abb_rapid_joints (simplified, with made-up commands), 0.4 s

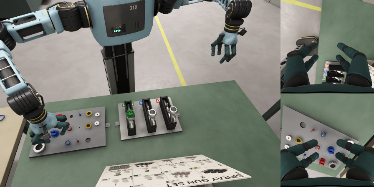R joints 93 86 -107 103 -92 72 -83, 421 -435 92, 6 4 -100, 20 -98 -3, 40, tips 18 -28 112, 19 28 112, -19 28 112, -19 -28 113. L joints 64 95 -57 121 -86 90 21, 380 399 216, 9 -1 -100, 99 -9 9, 49, tips 19 33 131, 19 -33 131, -19 -33 131, -19 33 131. Torso joints 769. Base. Camera 830 -237 715, -59 26 -77, 40 92 1
T_ROB_R: MoveAbsJ [93.0,85.7,-107.2,103.4,-92.0,72.4,-83.5], v10, fine, tool0;
T_ROB_R: g_MoveTo 39.6;
T_ROB_R: Set_thumb [18.5,-27.8,112.4];
T_ROB_R: Set_index [18.6,27.9,112.4];
T_ROB_R: Set_middle [-18.6,27.8,112.2];
T_ROB_R: Set_ring [-18.6,-28.1,112.5];
T_ROB_L: MoveAbsJ [63.9,95.4,-56.9,120.7,-85.9,90.0,20.9], v10, fine, tool0;
T_ROB_L: g_MoveTo 49.2;
T_ROB_L: Set_thumb [18.5,32.8,130.8];
T_ROB_L: Set_index [18.6,-32.7,130.9];
T_ROB_L: Set_middle [-18.6,-32.6,130.8];
T_ROB_L: Set_ring [-18.6,32.7,131.2];
Set_torso [769.2];
Set_base [0.0,0.0,0.0];

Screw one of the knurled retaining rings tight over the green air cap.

T_ROB_R: MoveAbsJ [86.4,84.9,-109.2,87.3,-88.9,67.1,-87.8], v300, fine, tool0;
T_ROB_R: Set_thumb [18.5,-27.4,112.2];
T_ROB_R: Set_index [18.6,27.7,112.0];
T_ROB_R: Set_middle [-18.6,27.6,112.6];
T_ROB_R: Set_ring [-18.6,-28.2,112.5];
T_ROB_L: MoveAbsJ [63.9,95.3,-56.9,120.7,-85.9,90.0,20.9], v10, fine, tool0;
T_ROB_L: g_MoveTo 49.4;
T_ROB_L: Set_thumb [18.5,33.4,130.9];
T_ROB_L: Set_index [18.6,-33.7,131.0];
T_ROB_L: Set_middle [-18.6,-33.4,130.8];
T_ROB_L: Set_ring [-18.6,32.8,131.2];
Set_base [0.1,0.0,0.0];
